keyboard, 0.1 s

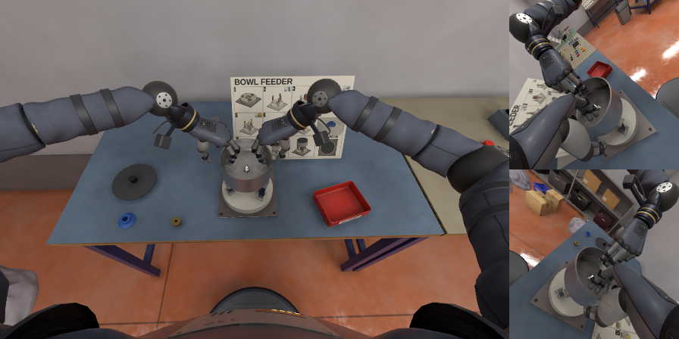R 46 489 384, 0 100 0, -100 0 -2, 28, tips 15 26 124, 24 68 126, 7 69 125, -10 40 66, -22 39 60. L -100 489 378, 0 100 0, -100 0 -3, 44, tips 15 -17 124, 24 -76 125, 6 -76 125, -10 -41 66, -21 -39 60. Base. Head 0 55. Camera 679, 0 82 57, 100 0 0

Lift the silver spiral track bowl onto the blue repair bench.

R> x5 thumb 0 4 0 index 0 -5 0 middle 0 -4 0 L> x5 thumb 0 -4 0 index 0 5 0 middle 0 4 0
